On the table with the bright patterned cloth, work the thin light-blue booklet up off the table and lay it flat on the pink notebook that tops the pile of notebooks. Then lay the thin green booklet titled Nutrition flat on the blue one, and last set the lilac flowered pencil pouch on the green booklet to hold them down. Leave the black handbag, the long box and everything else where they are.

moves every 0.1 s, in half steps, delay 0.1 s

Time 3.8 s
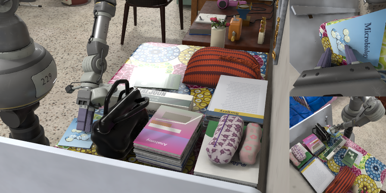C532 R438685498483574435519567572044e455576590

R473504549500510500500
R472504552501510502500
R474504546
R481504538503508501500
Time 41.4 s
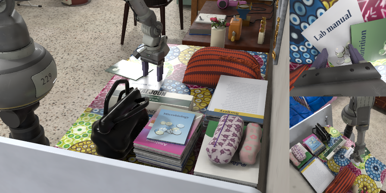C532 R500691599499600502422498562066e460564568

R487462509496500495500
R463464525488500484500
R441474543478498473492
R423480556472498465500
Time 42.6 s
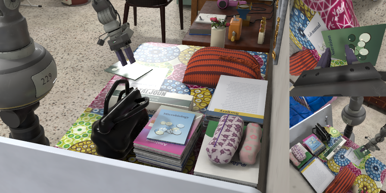C532 R472681618539587471431549553045e410556629

R416492561467496456500
R423508556467496456500
R428522553468496458500
R440532545469498460500
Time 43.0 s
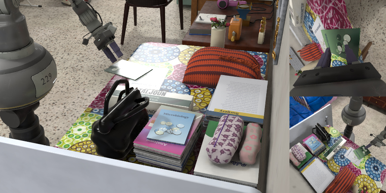C532 R459680627558570458443571542045e381568640

R447536537472498465500
R462532527480498472500
R473524518486500480500
R485514510
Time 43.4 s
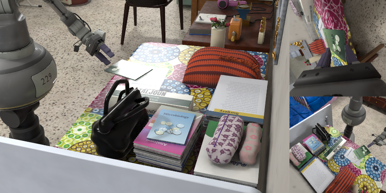C532 R451685634570551450459586529045e367586641

hold
hold
R498500501
hold
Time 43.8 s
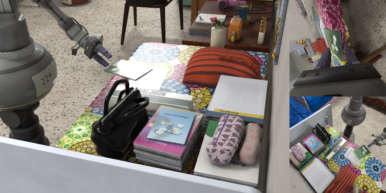C532 R449687635572546448463589527045e365590641

hold
R506504495
R515510490
R528518480
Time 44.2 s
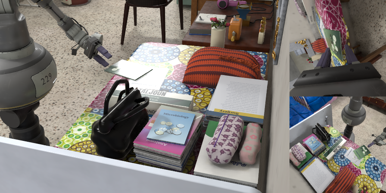C532 R449687635572546448463589527045e365591641

R536524473
R542528468
R542526468500498500487
R534512474
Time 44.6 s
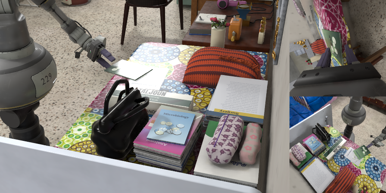C532 R453690632572546448463589527045e368594641

R522496482500500500460
R513478489500500500460
R505470497500500500460
R502474499500500500473
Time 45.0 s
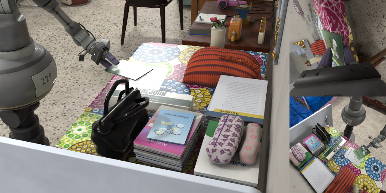C532 R458691628572546448463589526026e370595641

hold
hold
hold
hold
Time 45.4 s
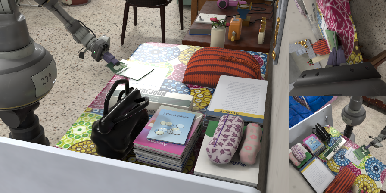C532 R458687628573544448464590526005e369593641

hold
hold
R503486501
R511466499
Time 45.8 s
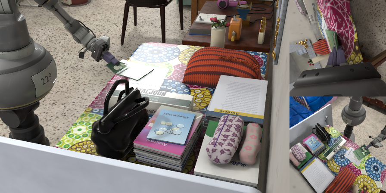C532 R458687628573544447465590526005e369593641

R522434494
R533410486501502502500
R546394475500510500500
R556390464500518500500
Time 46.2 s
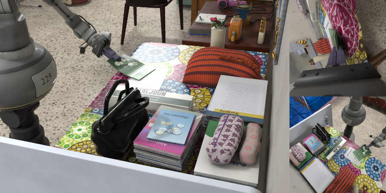C532 R461680627572546448462589527005e370585641

R567392449497530499500
R576396438499538498500
R582398431499544498500
R585400427500548500500
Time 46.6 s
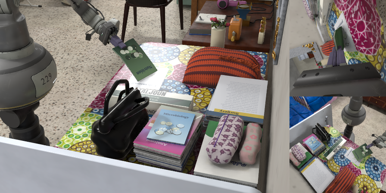C532 R470663621565546440466589531005e379572641

R583404424500548500500
R581410420500546500500
R579420412499544498500
R578430404499542498500
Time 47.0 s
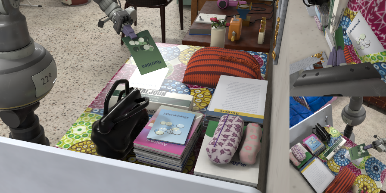C532 R483648610548546425475589539005e396563636

R575444394499540498500
R573456386500538500500
R572466378498536501500
R570472374499534498500
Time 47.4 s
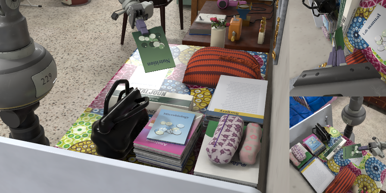C532 R495639594530546417484589543005e412560629

R568476371499534498500
R568478371499532498500
R568478371500532500500
R568478371500532500500
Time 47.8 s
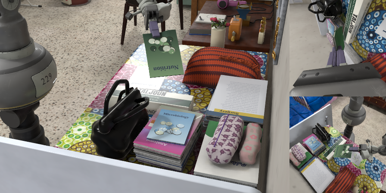C532 R506635575514546412493589545005e428561620

R567478369500532500500
R563480369499532498500
R556484368499532498500
R546488366499530498500
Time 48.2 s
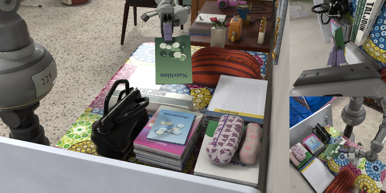C532 R516632555498546411501589546005e443565606

R532492362500530500500
R520496359500528500500
R507500356500526500500
R498504356502524499500
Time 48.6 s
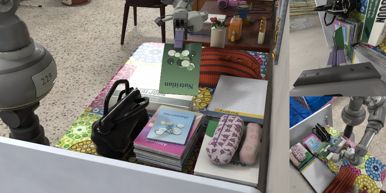C532 R523630534483546413508589546005e454571589

R494506365502522499500
R492506379502520499500
R492504406499516498500
R493502436
